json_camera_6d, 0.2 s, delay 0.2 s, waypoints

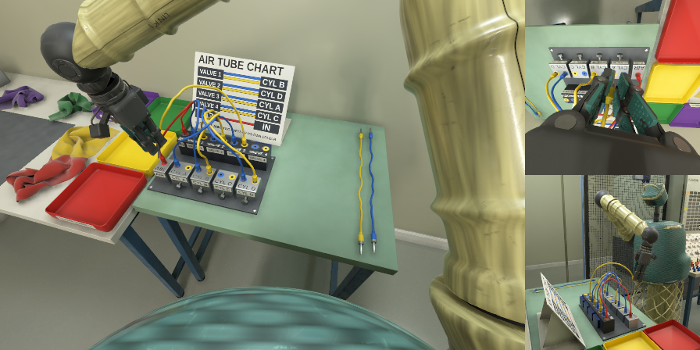R -266 -80 584, 13 49 86, -84 -40 36, 12. Camera 1447, 0 -65 -76
{"arm": {"position": [-0.266, -0.080, 0.584], "rotation": [-0.521, 0.773, -0.362, -0.844, -0.402, 0.355], "gripper": 0.012}}

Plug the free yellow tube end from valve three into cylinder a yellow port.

{"arm": {"position": [-0.259, -0.061, 0.637], "rotation": [-0.448, 0.881, -0.155, -0.864, -0.381, 0.329], "gripper": 0.000}}
